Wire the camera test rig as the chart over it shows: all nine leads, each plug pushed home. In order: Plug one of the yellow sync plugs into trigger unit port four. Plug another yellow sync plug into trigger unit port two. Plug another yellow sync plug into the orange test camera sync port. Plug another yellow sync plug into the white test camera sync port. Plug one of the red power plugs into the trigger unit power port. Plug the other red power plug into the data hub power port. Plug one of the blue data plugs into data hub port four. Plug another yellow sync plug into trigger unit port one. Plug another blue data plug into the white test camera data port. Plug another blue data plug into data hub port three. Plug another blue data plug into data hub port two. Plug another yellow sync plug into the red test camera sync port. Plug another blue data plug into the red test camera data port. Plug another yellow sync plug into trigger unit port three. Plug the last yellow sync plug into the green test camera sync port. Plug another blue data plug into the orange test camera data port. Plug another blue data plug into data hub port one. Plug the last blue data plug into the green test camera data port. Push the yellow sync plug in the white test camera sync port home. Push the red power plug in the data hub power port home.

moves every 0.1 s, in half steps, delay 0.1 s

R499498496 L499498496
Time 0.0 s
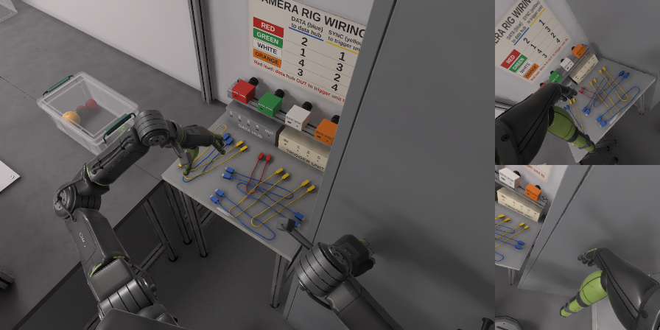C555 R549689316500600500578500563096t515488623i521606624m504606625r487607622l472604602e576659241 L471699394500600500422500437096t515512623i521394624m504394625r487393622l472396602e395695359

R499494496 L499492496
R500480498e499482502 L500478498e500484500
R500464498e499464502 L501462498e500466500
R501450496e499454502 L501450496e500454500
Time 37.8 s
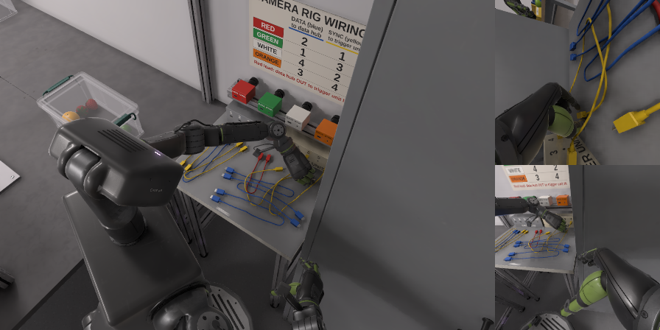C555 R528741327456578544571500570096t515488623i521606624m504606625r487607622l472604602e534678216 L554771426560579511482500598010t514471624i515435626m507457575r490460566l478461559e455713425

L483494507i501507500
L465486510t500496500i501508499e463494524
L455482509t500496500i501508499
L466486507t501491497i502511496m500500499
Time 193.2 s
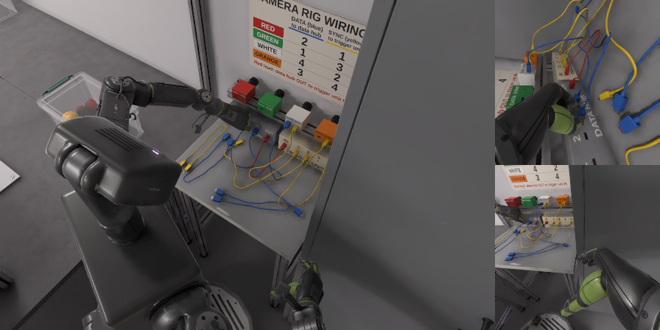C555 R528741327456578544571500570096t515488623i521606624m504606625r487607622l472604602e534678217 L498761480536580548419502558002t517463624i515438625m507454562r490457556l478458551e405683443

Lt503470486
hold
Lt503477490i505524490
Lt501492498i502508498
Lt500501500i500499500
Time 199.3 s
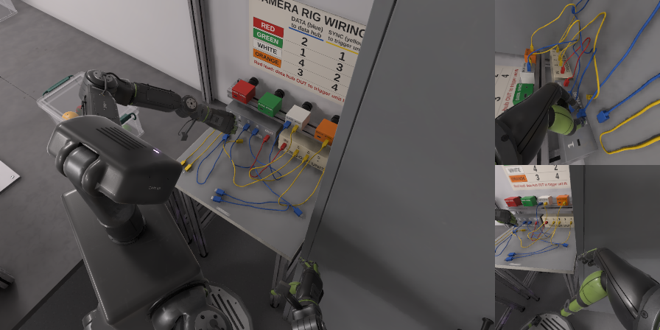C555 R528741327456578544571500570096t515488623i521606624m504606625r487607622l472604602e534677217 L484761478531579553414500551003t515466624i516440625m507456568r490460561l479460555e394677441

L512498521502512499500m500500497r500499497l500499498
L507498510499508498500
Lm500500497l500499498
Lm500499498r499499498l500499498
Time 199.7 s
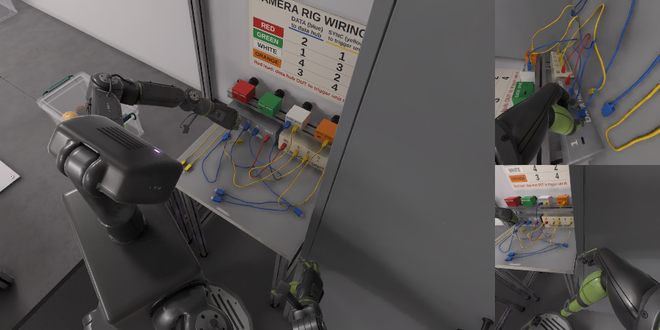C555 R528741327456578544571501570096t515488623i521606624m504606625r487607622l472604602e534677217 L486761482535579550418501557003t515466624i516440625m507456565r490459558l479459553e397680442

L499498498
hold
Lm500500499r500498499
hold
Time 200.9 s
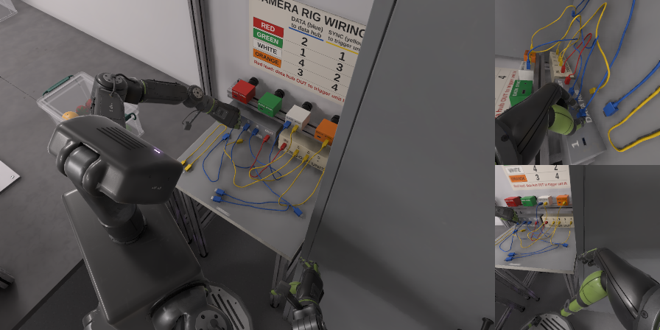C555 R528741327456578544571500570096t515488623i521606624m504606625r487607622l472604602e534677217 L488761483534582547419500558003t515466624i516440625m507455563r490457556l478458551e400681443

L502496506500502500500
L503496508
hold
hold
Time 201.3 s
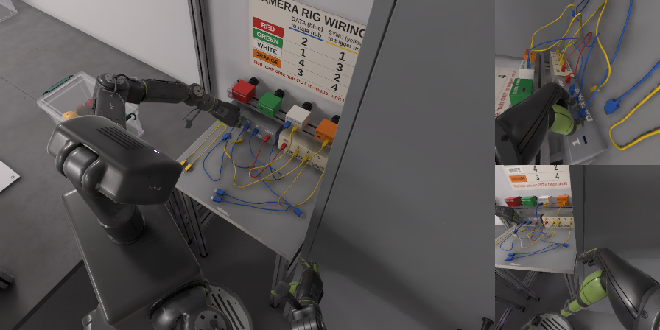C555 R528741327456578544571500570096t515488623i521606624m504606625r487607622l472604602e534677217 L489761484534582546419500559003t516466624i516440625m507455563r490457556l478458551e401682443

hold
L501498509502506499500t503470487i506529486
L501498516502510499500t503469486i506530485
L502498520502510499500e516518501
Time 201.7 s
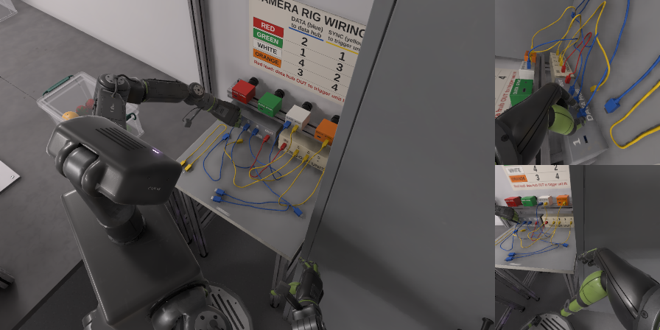C555 R528741327456578544571500570096t515488623i521606624m504606625r487607622l472604602e534677217 L489761485536582545421500562003t516466624i516440625m507455563r490457556l478458551e402682443

L503498525502508499500i506531485e513520498
L504500527503506500500e517518500
L504500524e516514501
L504498524502500499500
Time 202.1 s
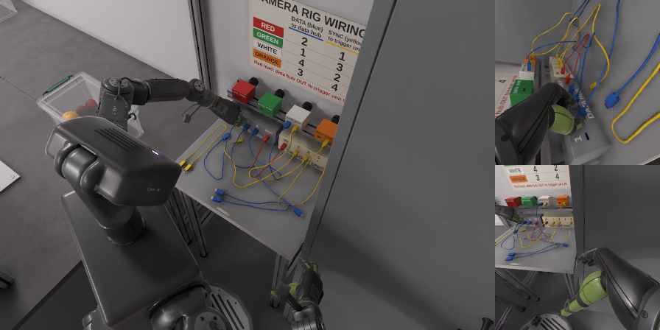C555 R528741327456578544571500570096t515488623i521606624m504606625r487607622l472604602e534677217 L489761486538582543425500567002t517465624i516439626m507455563r490457556l478458551e404685443

L503500522502498499500
hold
L503500518
L502502506503488500500
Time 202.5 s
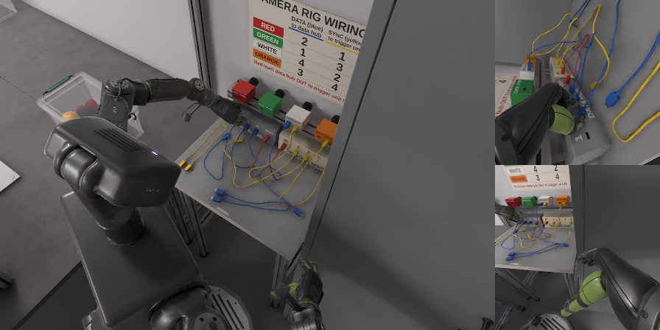C555 R528741326456578545571500570096t515488623i521606624m504606625r487607622l472604602e534677217 L489761487539582542426500567002t519464623i516439626m507455563r490457556l478458551e405686443

L503502493503480500500
L501500492
L502500496502496499500
hold
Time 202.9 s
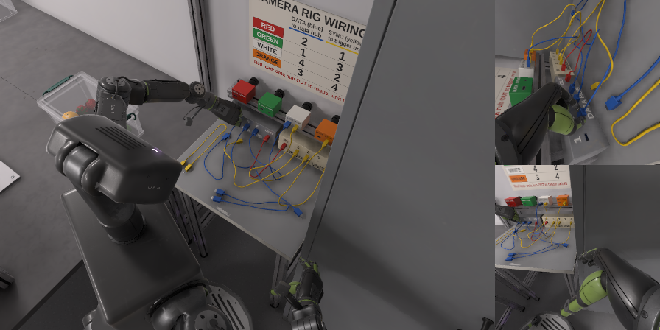C555 R528741327456578544571500570096t515488623i521606624m504606625r487607622l472604602e534677217 L489761486535582546420500561002t517465624i516440626m507455563r490457556l478458551e402684443

Lt504470486
Lt502477491i504524490
Lt501492498i501509498
Lt500501500i500499500
Lt500503500i500497500
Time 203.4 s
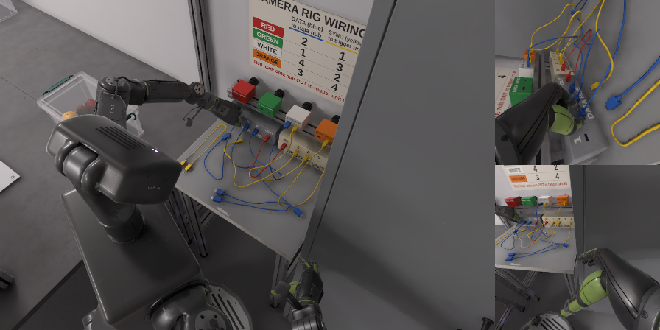C555 R528741327456578544571500570096t515488623i521606624m504606625r487607622l472604602e534677217 L489761486535581546420499561003t517466624i516439626m507455563r490457556l478458551e402684442

Lt500504499i500495499
Lt499506499i499494499m500501505r500502504l501502502
Li499496500m500501504r500501504l500502505
L498498497t499503500i500499500m499501509r500502507l500501504
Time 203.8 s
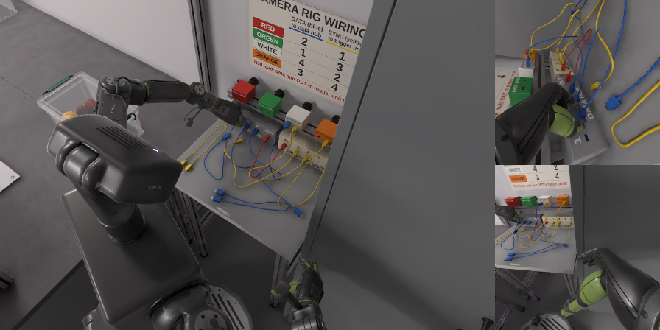C555 R528741327456578544571500570096t515488623i521606624m504606625r487607622l472604602e534677217 L490761486535581546420499561009t517470624i516436625m507455563r490457556l478458551e402684442

L497496495t499500501m499500505l500501503
L493490490i500501500r500500504l500500502
L487486482m500500502r500500502
L483482475500504500500m500500502r500500502l501500502
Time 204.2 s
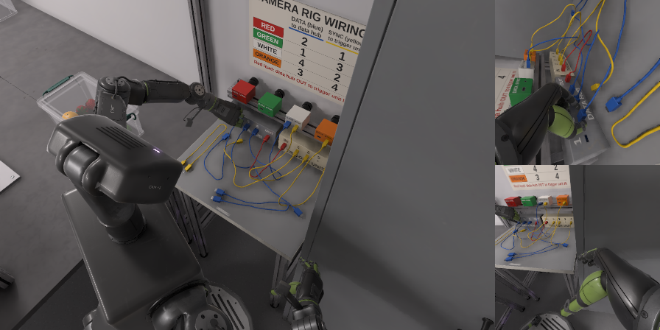C555 R528741327456578544571500570096t515488623i521606624m504606625r487607622l472604602e534677217 L490761485535581546420499561013t515473624i515433625m506457571r490459563l478461556e401684442

L479480471503512500500t500499500i500501500m500500503r500501502l501500503
L481482472504522499500t500493499i500506499l501500502
L483486473506530501500t500498500i500503500
L486492476508534501500t500493498i501507498m500499500r500500499
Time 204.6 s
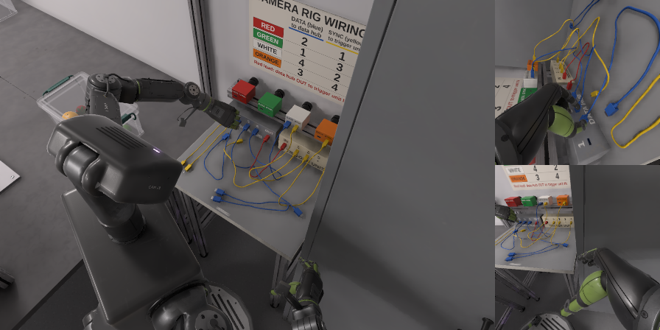C555 R528741327456578544571500570096t515488623i521606624m504606625r487607622l472604602e534677217 L485757480539581545426498567010t515471624i515434625m506457573r490460566l479461559e396680441

L486492476507536500500t500502500i500499500m500499501r500500501
L487494478507536500500
L488496476509536499500i499497501r500500501
L493502476508536497500
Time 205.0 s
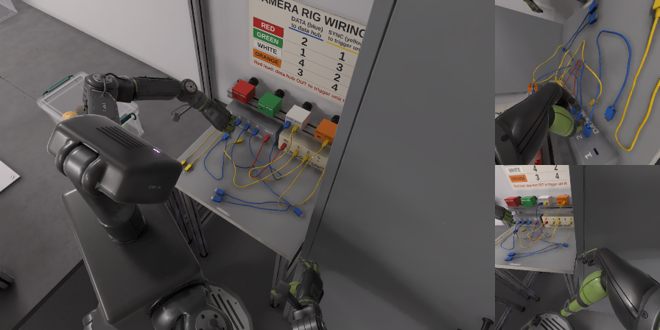C555 R528741327456578544571500570096t515488623i521606624m504606625r487607622l472604602e534677217 L483756474550578538446493584007t515469624i516437625m506456574r490460566l479461559e394680441

L497508478506536498500
L499514481506534498500
L503518483506530498500
L512522489504522499500
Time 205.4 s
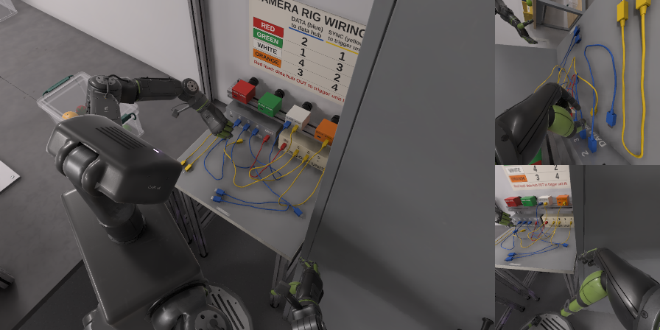C555 R528741327456578544571500570096t515488623i521606624m504606625r487607622l472604602e534677217 L482757470560575527471489595010t515470624i515436625m506456575r490460566l479461559e397682441

L519526496503510500500
L517522500502504499500
L513516501
L507506500
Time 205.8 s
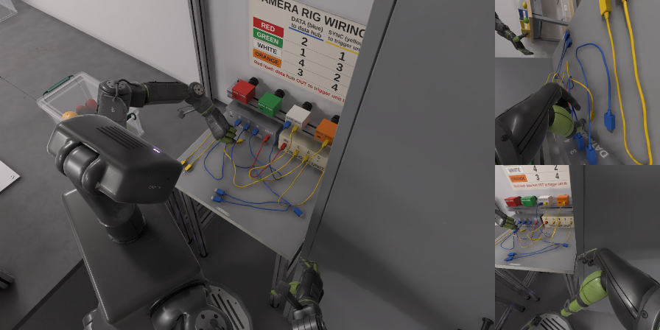C555 R528741327456578544571501570096t515488623i521606624m504606625r487607622l472604602e534677217 L486763468563574522481487597010t515470624i515436625m506456575r490460566l479461559e402687442

hold
hold
hold
L500502500502500499500
L504508502502500496500
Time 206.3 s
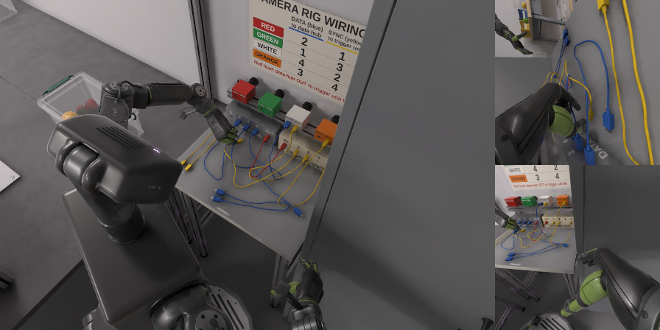C555 R528741327456578544571500570096t515488623i521606624m504606625r487607622l472604602e534677217 L487764469563574522481487597010t515470624i515436625m506456575r490460566l479461559e403688442

L507516503501500494500e509526496
L509520506501502492500e510534490
L507522503e511532492
L504520502502500496500e510524493
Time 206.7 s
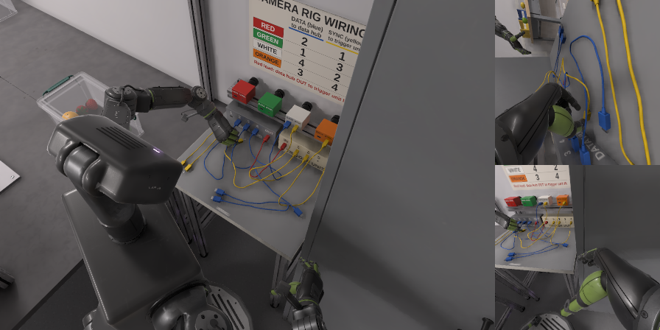C555 R528741327456578544571500570096t515488623i521606624m504606625r487607622l472604602e534677217 L488767469566572522481487597010t515471624i515436625m506456575r490460566l479461559e405693441

L503516500500500497500t500499500e508518494
L500510500e507514495
hold
hold
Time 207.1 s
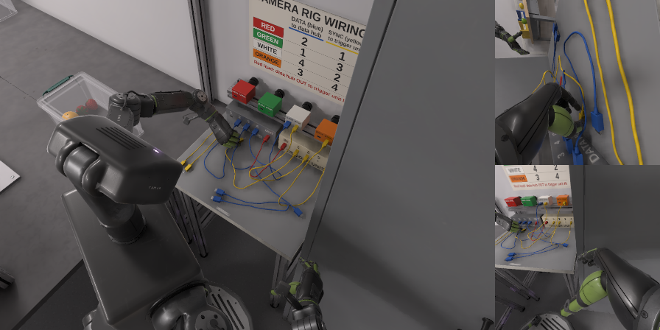C555 R528741327456578544571500570096t515488623i521606624m504606625r487607622l472604602e534677217 L489771470568570522481487597009t515470624i515436625m506456575r490460566l479461559e407697440

hold
Lt500496500i500504500
hold
Lt500496500i500505500
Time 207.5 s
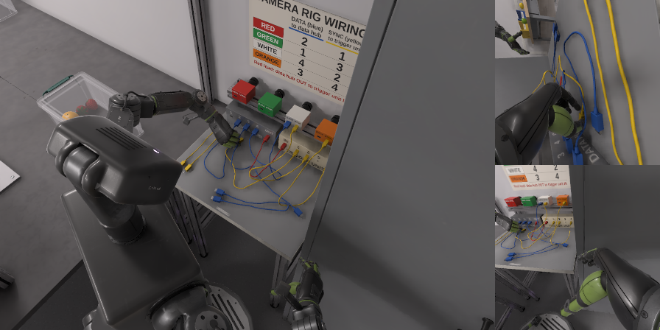C555 R528741327456578544571500570096t515488623i521606624m504606625r487607622l472604602e534677217 L489771470568570522481487597008t515469624i515436625m506456575r490460566l479461559e407697440

Lt501496500i501506500
Lt501496500i501506500
Lt500496500i501507499
L498504501t500496499i501508498r500500499
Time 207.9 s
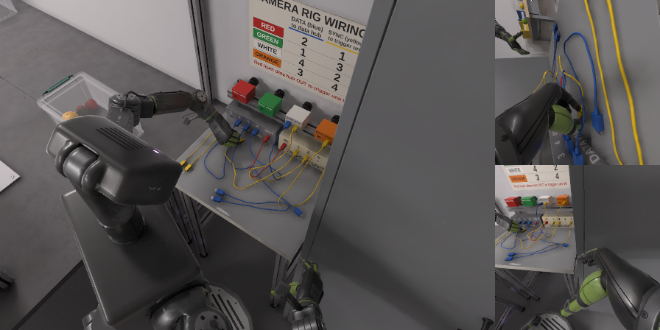C555 R528741327456578544571500570096t515488623i521606624m504606625r487607622l472604602e534677217 L489771470568570522481488597003t515465624i515439626m506456575r490460566l479461559e407697440

Lt501486495i503518494m500500497r500500498l500500498
Lt503477491i505526489r500500497
Lt503474489i505528487m500500497r500500497l501500497
L496496501m500500497r500500497
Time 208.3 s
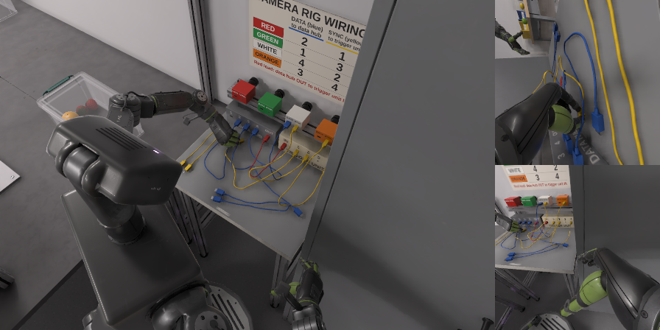C555 R528741327456578544571500570096t515488623i521606624m504606625r487607622l472604602e534677217 L490771470568570522481488597000t514463624i516442626m506456572r490460565l479460558e407697440

L488480501m500500497r500500497l501499498e483492500
L483466500m500500497r500500497l500500498e469482497
L481460497t506482494i502519492m500500497r500500497l500500498
L487468495t506489497i500512496m500500497r500500497l500500498
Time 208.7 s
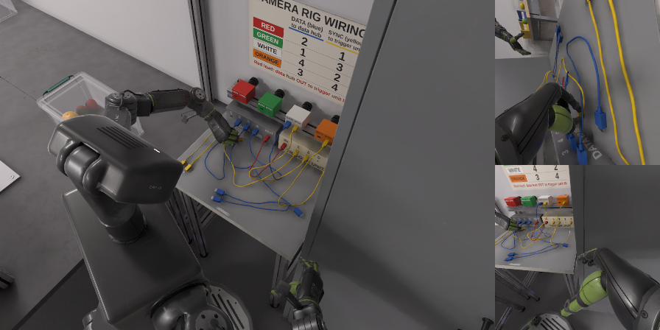C555 R529741327456578544571501570096t515488623i521606624m504606625r487607622l472604602e534677217 L488767470568570523481487597000t510463624i518444626m506456569r490460561l479460555e404696439

L495484496m500500497r500499497l500499498
Lm500500497l500499498
L499498498i502513495m500500497l500499498
Lr499499499
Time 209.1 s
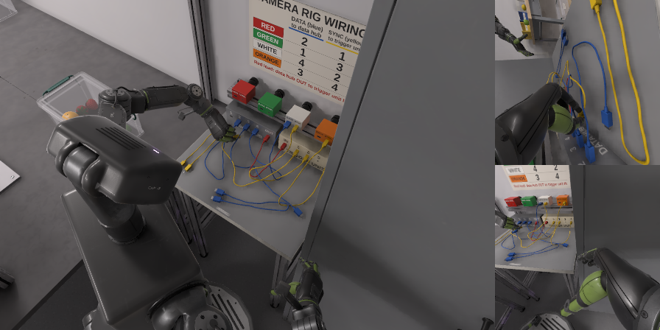C555 R528741327456578544571500570096t515488623i521606624m504606625r487607622l472604602e534677217 L486764470568570523481487597000t511464624i516443626m506456565r490460558l479459552e401693440

L498496497500496500500
L497496495499490498500
L494494495497482500500i502512496m500499499r500498499e475498493
L493492493496472498500e462494488
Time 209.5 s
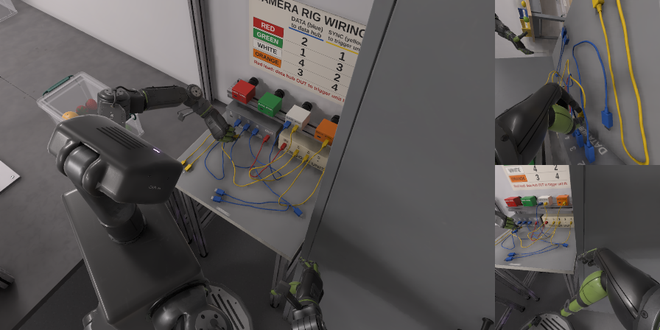C555 R528741327456578544571500570096t515488623i521606624m504606625r487607622l472604602e534677217 L486764470567570525478488597000t512465624i516444626m506456563r490459557l478459551e399692439

L490492490495464496500e456490487
L490490490495462496500e459488487
L494486492495464496500e462482488
L497474495495464496500e469472495
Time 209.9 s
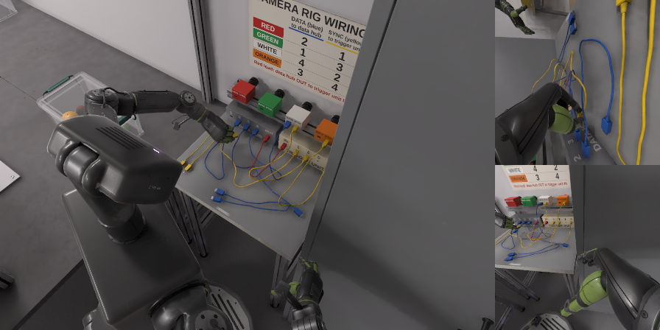C555 R528741327456578544571500570096t515488623i521606624m504606625r487607622l472604602e534677217 L484762469561570538454492589001t512465624i516443626m506455563r490457556l478459551e391690437

L497462500495464496500
L498450501497464495500
L500436503497466495500
L502424503497472495500
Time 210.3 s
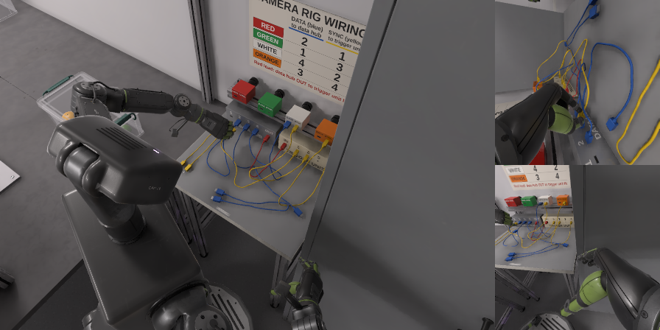C555 R528741327456578544571501570096t515488623i521606624m504606625r487607622l472604602e534677217 L483757469552570549434496575001t512465624i516443626m506455563r490457556l478459551e385681436

L507418507499478496500
L510420510500482497500
L514428517499488498500
L518442522e504494502
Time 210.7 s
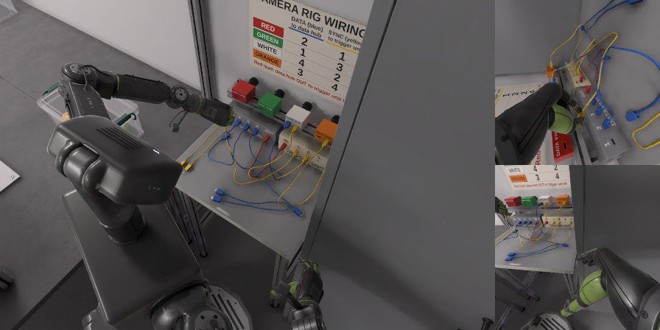C555 R528741327456578544571500570096t515488623i521606624m504606625r487607622l472604602e534677217 L484738471542569559419499559001t512465624i516443626m506455563r490457556l478459551e384666437

L516462523
L515482521t502487496i502513495
L509498513
L503498505
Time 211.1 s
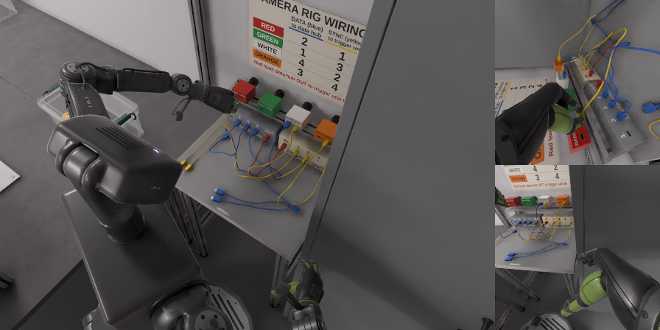C555 R528741327456578544571500570096t515488623i521606624m504606625r487607622l472604602e534677217 L487730476541570559418500557001t512465624i516443626m506455563r490457556l478459551e384668437

hold
hold
hold
hold
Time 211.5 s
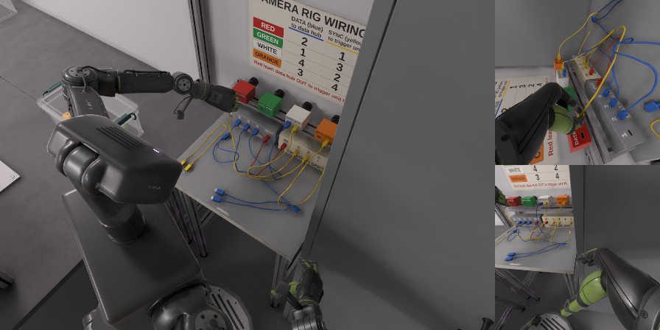C555 R528741327456578544571500570096t515488623i521606624m504606625r487607622l472604602e534677217 L488730477541570559418500557001t511465624i516443626m506455563r490457556l478459551e384670437

hold
hold
hold
hold
